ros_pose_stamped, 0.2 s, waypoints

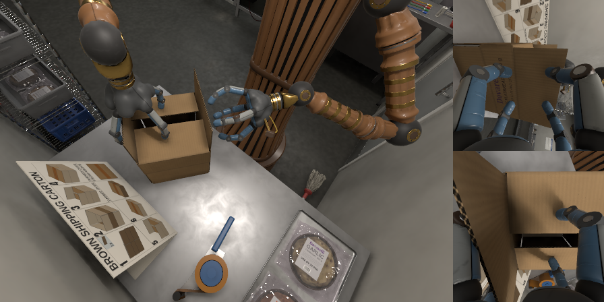R 714 -189 1123, -1 0 -100, -5 100 0, 150, tips 0 -85 179, 85 0 179, 0 85 179, -85 0 179. L 560 4 1138, 72 -65 -25, 61 40 68, 100, tips 0 60 179, 59 0 179, 0 -60 179, -59 0 179. Base. Camera 904 208 1700, -41 -18 -89, -56 82 9
right_pose: {position: {x: 0.7139, y: -0.1886, z: 1.1226}, orientation: {x: 0.025, y: -1.000, z: -0.001, w: 0.003}}
right_gripper: {position: 0.1499}
right_thumb: {thumb_x: 0.0000, thumb_y: -0.0846, thumb_z: 0.1790}
right_index: {index_x: 0.0851, index_y: 0.0005, index_z: 0.1785}
right_middle: {middle_x: -0.0001, middle_y: 0.0849, middle_z: 0.1791}
right_ring: {ring_x: -0.0846, ring_y: 0.0001, ring_z: 0.1789}
left_pose: {position: {x: 0.5601, y: 0.0035, z: 1.1376}, orientation: {x: 0.545, y: 0.574, z: 0.013, w: 0.611}}
left_gripper: {position: 0.0999}
left_thumb: {thumb_x: 0.0000, thumb_y: 0.0598, thumb_z: 0.1788}
left_index: {index_x: 0.0590, index_y: 0.0000, index_z: 0.1791}
left_middle: {middle_x: 0.0002, middle_y: -0.0597, middle_z: 0.1790}
left_ring: {ring_x: -0.0593, ring_y: -0.0001, ring_z: 0.1791}
base: {forward: 0.0000, left: 0.0000, turn_left: 0.000}

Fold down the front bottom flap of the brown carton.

right_pose: {position: {x: 0.7111, y: -0.1881, z: 1.1046}, orientation: {x: 0.025, y: -1.000, z: 0.001, w: 0.000}}
right_gripper: {position: 0.1501}
right_index: {index_x: 0.0862, index_y: 0.0008, index_z: 0.1789}
right_middle: {middle_x: -0.0002, middle_y: 0.0847, middle_z: 0.1792}
right_ring: {ring_x: -0.0849, ring_y: 0.0001, ring_z: 0.1789}
left_pose: {position: {x: 0.5604, y: -0.0325, z: 1.1376}, orientation: {x: 0.536, y: 0.602, z: -0.006, w: 0.592}}
left_gripper: {position: 0.1000}
left_thumb: {thumb_x: 0.0000, thumb_y: 0.0593, thumb_z: 0.1796}
left_index: {index_x: 0.0594, index_y: 0.0000, index_z: 0.1790}
left_middle: {middle_x: 0.0002, middle_y: -0.0597, middle_z: 0.1792}
left_ring: {ring_x: -0.0597, ring_y: -0.0001, ring_z: 0.1792}
base: {forward: 0.0000, left: 0.0001, turn_left: 0.001}
